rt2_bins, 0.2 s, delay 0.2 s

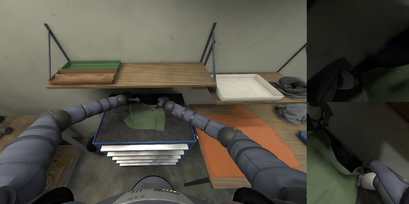R 651 -57 1005, 25 5 -97, 95 20 25, 0, tips 19 64 116, 24 73 126, 4 43 123, -13 47 121, -28 49 109. L 707 190 1011, 25 0 -97, -97 -1 -25, 0, tips 11 -43 125, 20 -50 126, 5 -53 126, -13 -47 122, -27 -49 109. Base. Head 0 49. Camera 129 0 1645, 66 0 -75, 0 -100 0

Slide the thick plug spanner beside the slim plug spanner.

0 134 128 125 128 129 128 255 128 128 128 128 128 128 128 128 128 128 128 128 128 128 128 137 128 122 128 132 128 255 128 128 128 128 128 128 128 128 128 128 128 128 128 128 128 128 128 128 128 128
